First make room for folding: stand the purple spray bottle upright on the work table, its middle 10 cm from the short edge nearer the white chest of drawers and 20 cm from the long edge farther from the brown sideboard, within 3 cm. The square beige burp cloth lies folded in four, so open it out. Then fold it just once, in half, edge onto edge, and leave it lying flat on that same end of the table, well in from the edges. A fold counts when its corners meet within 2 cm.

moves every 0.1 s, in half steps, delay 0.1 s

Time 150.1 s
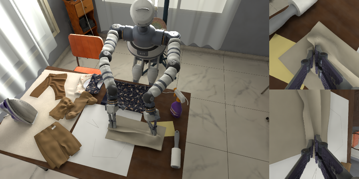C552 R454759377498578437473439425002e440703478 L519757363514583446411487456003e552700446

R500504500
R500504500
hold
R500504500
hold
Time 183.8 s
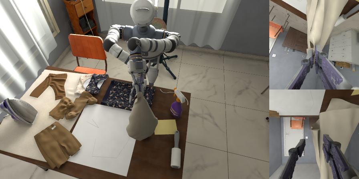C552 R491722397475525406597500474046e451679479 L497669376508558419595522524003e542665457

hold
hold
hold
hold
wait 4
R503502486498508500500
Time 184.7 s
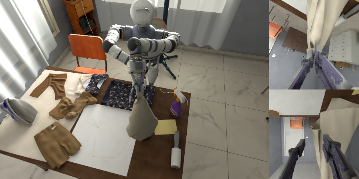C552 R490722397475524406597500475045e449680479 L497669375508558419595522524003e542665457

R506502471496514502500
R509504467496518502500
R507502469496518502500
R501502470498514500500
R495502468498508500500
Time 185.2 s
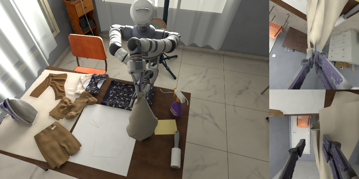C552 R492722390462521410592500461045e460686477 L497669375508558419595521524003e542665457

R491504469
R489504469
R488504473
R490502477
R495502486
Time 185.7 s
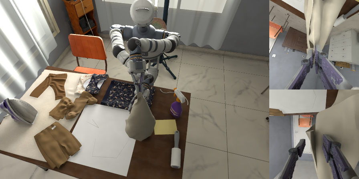C552 R489723381460521411591500459045e465691477 L497669375508558419595522524003e542665457

hold
hold
hold
hold
hold
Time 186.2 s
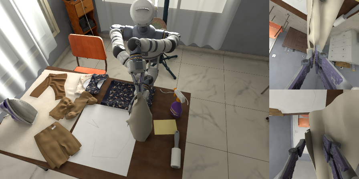C552 R489723380460521411591500459045e466691477 L497669375508558419595522524003e542665457

hold
hold
hold
hold
hold
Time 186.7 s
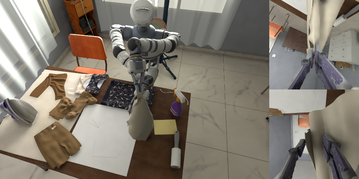C552 R489723380460521411591500459045e466691477 L497669375508558419595522524003e542665457

hold
hold
hold
hold
hold
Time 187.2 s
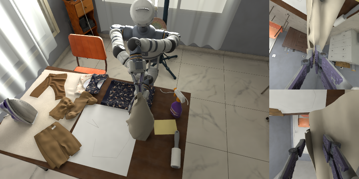C552 R489723380460521411591500459045e466691477 L497669375508558419595522524003e542665457

hold
hold
hold
hold
hold
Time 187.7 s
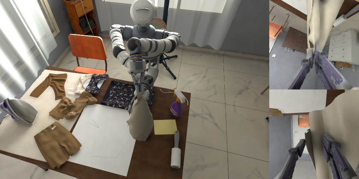C552 R489723380460521411591500459045e466691477 L497669375508558419595522524003e542665457

hold
hold
hold
hold
hold
hold
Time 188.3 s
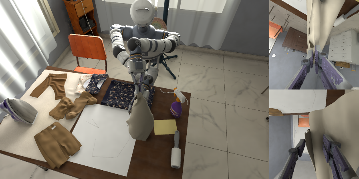C552 R489723380460521411591500459045e466691477 L497669375508558419595522524003e542665457

R490500499500500500490
R482502500500500500490
R482502500500500500490
R486500501
R492500501
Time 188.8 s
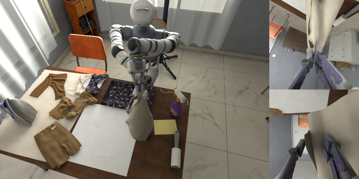C552 R486724380460521411591500459045e463691477 L497669375508558419595522524003e542665457

R496500500500500500490
R500500500500500500465
hold
hold
hold
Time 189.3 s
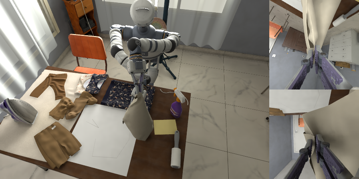C552 R485724380460520411591500459002e462690477 L497669375508558419595522524003e542665457

hold
hold
hold
hold
hold
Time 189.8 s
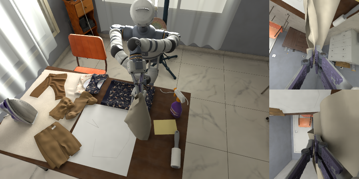C552 R485724380460521411591500459002e462690477 L497669375508558419595522524003e542665457

hold
hold
hold
hold
hold
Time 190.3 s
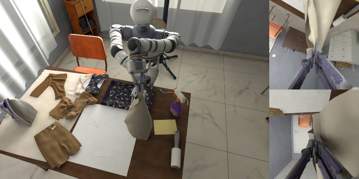C552 R485724380460521411591500459002e462690477 L497669375508558419595522524003e542665457

hold
hold
hold
hold
hold
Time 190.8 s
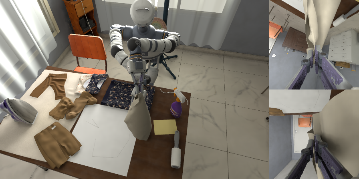C552 R485724380460521411591500459002e462690477 L497669375508558419595522524003e542665457

hold
hold
hold
hold
hold
hold
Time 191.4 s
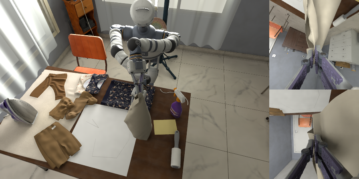C552 R485724380460521411591500459002e462690477 L497669375508558419595522524003e542665457

hold
hold
R492494503504496504500e484496497 L504500502501508488500
R487490507507494509500 L508500501502518474500
R483486510507492511500 L510500503503522470500
R483488509509492511500 L512500503506522471500
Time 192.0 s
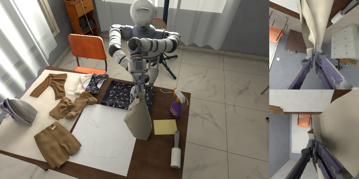C552 R483722381462522410593505463002e459689477 L498669376508557418598509516003e544665457

R483488508509492511500 L510500501506522471500
R483486508509492511500 L510500501503522470500
R483486508509492513500 L508500503503522470500
R483486510509492513500 L508500503505522469500
R483486510509492511500 L510500501505522469500e510502499
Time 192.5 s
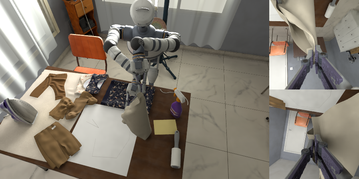C552 R479718384467525409594519471002e451682478 L501669376507559419598482495003e548664457

R483486510509492511500 L512502503503522470500e516504495
R487486509509492511500 L512502503503522470500
R487484509509492511500 L512500501503522470500
R485484509511492511500 L510500503504522472500
R487484509509490511500 L510502503503522470500
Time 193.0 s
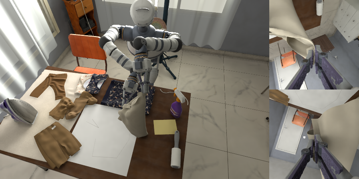C552 R475714386472529409593531481002e445675481 L504669377507559420586456474003e551663456

R487482509509490511500 L512502503503522470500
R489482509509490513500 L512502503506522471500
R489482509509490515500 L512504503506522471500
R489482509509490515500 L514504503504524472500
R489480509509490513500 L514504503504524472500e522504496
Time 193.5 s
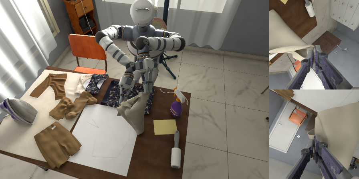C552 R472709389477533409590544493002e440668485 L507670378506560421563436456003e555662456

R491480509509490513500 L514504505504524474500
R491478509509490515500e485482515 L514504503504524472500
R493478511509490515500 L514504503504524472500
R493478511509488513500 L514504505506524471500
R493476509509488513500 L514504505506524471500
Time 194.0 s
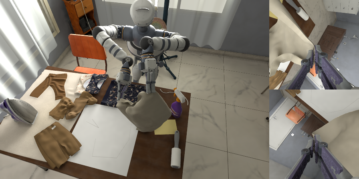C552 R469704392481538409583555505002e436662490 L511671379504561421533425443003e561663456

R493476511509488515500 L514506503504524472500
R493478511509490515500 L514506503504524472500
R495476510509490513500 L516506505504524472500
R495474508509490513500 L514506505504524474500
R497474510509488515500 L516506505504524474500e520506498
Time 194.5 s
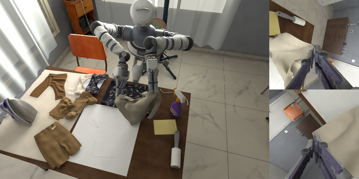C552 R467697395485543411574565519002e433657495 L515673380503563423498423437003e566662456

R497474510509488515500 L516506505506524471500
R497472510509486515500 L516508505504524472500
R497470510507486515500 L516508505504526474500
R499470512507486515500 L516508505504526474500
R499468510508486517500 L518508504504526474500
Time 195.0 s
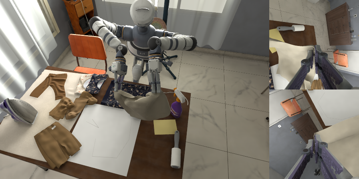C552 R466690398489548413560573532002e432652500 L519675381501565424464430439003e572663456

R499470510508488517500 L519508506506524473500
R501468512507488515500 L519508506506526473500
R501468512507486515500e493496509 L517510507504526476500
R501468510507486515500e488504503 L517510507504526474500
R501470510510486517500e488508497 L518508504504526474500
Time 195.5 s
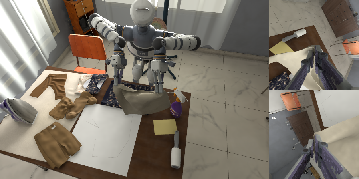C552 R467681401492552415543578544002e431649503 L524677383499568426434444449003e578663457

R501468510508486517500e494502501 L518508504504526474500e516506501
R501468510507486515500 L519510506504524474500e516508501
R501472510507488515500 L516510505504522476500
R501480506505492510500 L510502503503516486500
L504502502
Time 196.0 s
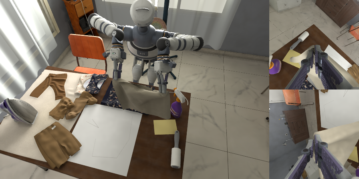C552 R467673404494557418526580554002e430649504 L529679384499570429413464465003e582664458

hold
hold
L500500500500500498500
hold
hold
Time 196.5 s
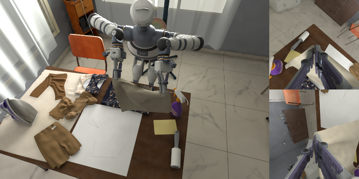C552 R467673404494558419525580555002e430649504 L529680384499571429413465466003e583664458

hold
hold
hold
hold
hold
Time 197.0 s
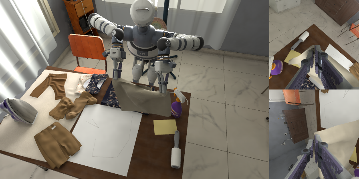C552 R467673404494558419525580555002e430649504 L529679384499570429413465466003e583664458

hold
hold
hold
hold
hold
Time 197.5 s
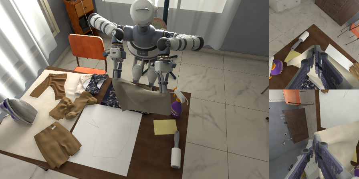C552 R467673403494558419525580555002e430649504 L529680384499570429413465466003e583664458

hold
hold
hold
hold
hold
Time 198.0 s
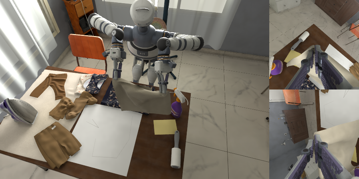C552 R467673403494558419525580555002e430649504 L529680384499570429413465466003e583664458

hold
hold
hold
hold
hold
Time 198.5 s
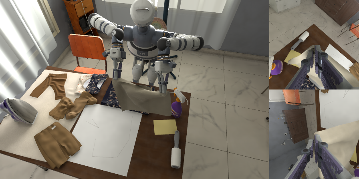C552 R467673403494558419525580555002e430649504 L529680384499570429413465466003e583664458

hold
hold
hold
hold
hold
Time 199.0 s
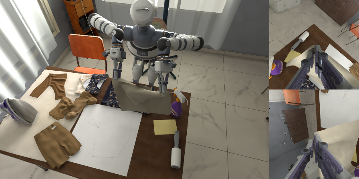C552 R467673403494558419525580555002e430649504 L529680384499570429413465466003e583664458

hold
hold
hold
hold
hold
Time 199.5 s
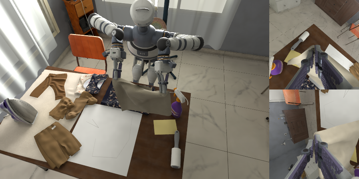C552 R467673403494558419525580555002e430649504 L529680384499570429413465466003e583664458

hold
hold
hold
hold
hold
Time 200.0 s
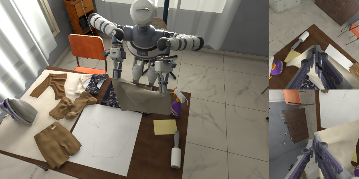C552 R467673403494558419525580555002e430649504 L529680384499570429413465466003e583664458

hold
hold
hold
hold
hold
hold
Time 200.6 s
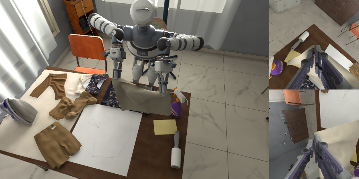C552 R467673403494558419525580555002e430649504 L529680384499570429413465466003e583664458

hold
hold
hold
hold
hold
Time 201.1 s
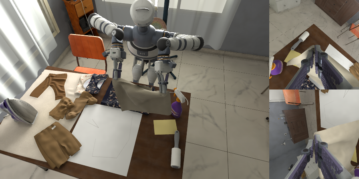C552 R467673403494558419525580555002e430649504 L529680384499570429413465466003e583664458

hold
hold
R495506488 L497514488
R490512475498500500500 L494528476
R487518469 L493536470
R487520471 L493536470500500500500
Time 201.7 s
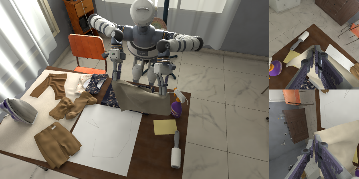C552 R466674401494558418525580555002e430650502 L528682382499571429413465466003e582665457

R490524473 L494536472
R490532473 L492538475
R490534473 L494538474e493524487
R490536475 L494540474
R492536475 L492538475
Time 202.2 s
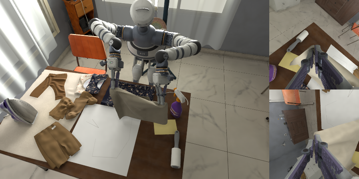C552 R463682393494557418525580554002e431654498 L527693374499571430413465466003e579670454

R492536475 L492536475
R490538475498500502500 L492538475
R490538473e498526482 L492538473498500500500
R490538473498500500500e498528480 L492538473
R492536473e502526482 L490536475
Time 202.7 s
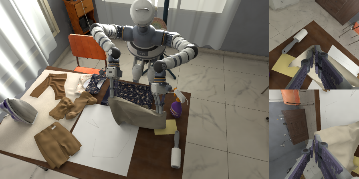C552 R460692386494557418524581554002e432660493 L524703367499571429413465466003e575675451

R492532477498500500500 L492532477496502500500
R492528481 L494528480
R495514488498500500500 L495514488
R498504496
hold
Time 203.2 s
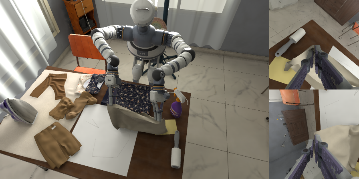C552 R458700380494556417525581553002e433666489 L522711361499569428413464467003e571679449

hold
hold
hold
hold
hold
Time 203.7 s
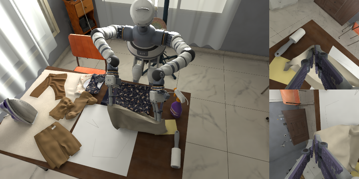C552 R458700380494555417525581553002e433666489 L522711361499569428413464467003e571679449

hold
hold
hold
R482500504 L482500502
R462498505500500502500 L464500505500500502500e474504496
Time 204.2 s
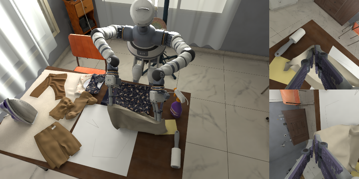C552 R458699380494555417525581553002e433666489 L522711361499569428413464467003e571679449

R451498508 L452500506498500502500e470504497
R451498508502502502500 L452500506498502502500e468502497
R451500508 L452502506498502502500e468502499
R450492506500502502500 L452496506498502504500e466498499
R452488504 L454492504498502504500e468502501
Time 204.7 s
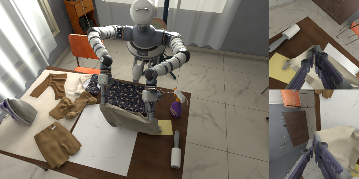C552 R446699382492556417524581553002e426666492 L511711363497569428413462468003e563679448

R454482502498502504500 L458484502496502504500
R462470497496502504500 L466474497492502505500
R469462493494502504500 L471464492490502505500
R471460490494502503500 L475462490491502507500
R473458490494502503500 L475460490491502507500
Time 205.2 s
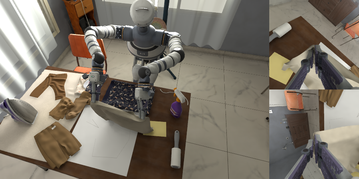C552 R435693382490554416522583551002e422665495 L501705362493566425414458471003e555678449

R475456492494500503500 L479458492490504505500
R479454494492500505500 L483458491490504505500
R483452493492502503500 L485456491490502505500
R487452493492502503500 L489454493490502505500
R492458495492500503500 L494460495492502505500
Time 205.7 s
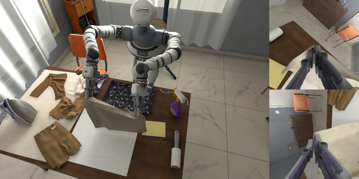C552 R429681380488549414521586546002e423664495 L495694360488559420416451476003e550675451

R494464497 L496468496494502504500
R496480498 L496480498496500502500
R498494498498500500500
L500500498498500500500
hold
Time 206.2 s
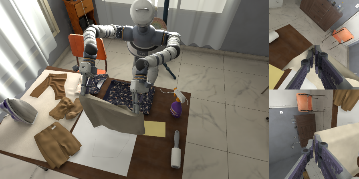C552 R428674379487546412520588543002e425663494 L494687359486555418417448479003e549672452

hold
hold
hold
hold
hold
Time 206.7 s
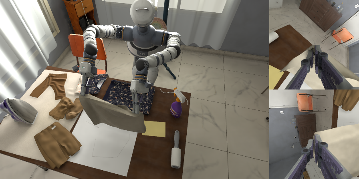C552 R427674379487545412520588543002e425663495 L494687359486555417417447480003e549673452

hold
hold
hold
hold
hold
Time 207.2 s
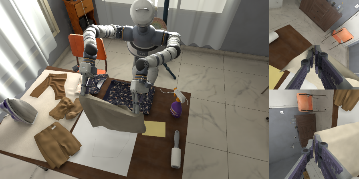C552 R427674379487546412520588543002e425663495 L494687359486555417417447480003e549673452

hold
hold
hold
hold
hold
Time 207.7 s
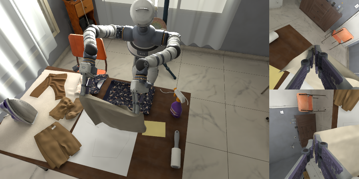C552 R427674379487546412520588543002e425663495 L494687359486555417417447480003e549673452

hold
hold
hold
hold
hold
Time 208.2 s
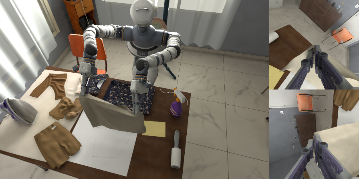C552 R427674379487546412520588543002e425663495 L494687359486555417417447480003e549673452

hold
hold
hold
hold
hold
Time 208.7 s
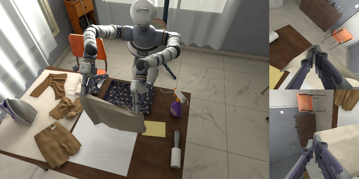C552 R427674379487546412520588543002e425663495 L494687359486555417417447480003e549673452

hold
hold
hold
hold
hold
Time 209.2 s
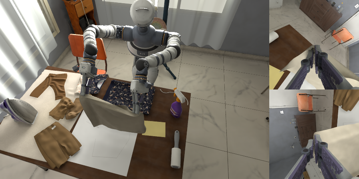C552 R427674379487546412520588543002e425663495 L494687359486555417417447480003e549673452

hold
hold
hold
hold
hold
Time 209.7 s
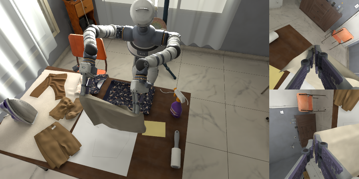C552 R427674379487546412520588543002e425663495 L494687359486555417417447480003e549673452

hold
hold
hold
hold
hold
